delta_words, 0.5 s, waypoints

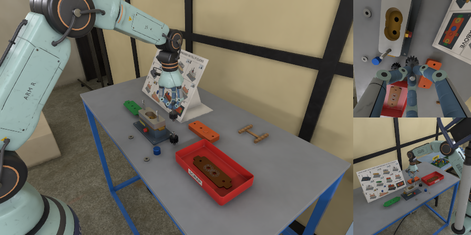R -33 431 776, 1 100 1, 94 -1 34, 4, tips 0 -9 146, 9 5 146, -10 5 146. Base. Camera 568, -2 53 85, 100 4 0

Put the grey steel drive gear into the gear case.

R left 92 up 27 away 33 tipaway 0 close 4t500511494i484490490m517491489 B500500500
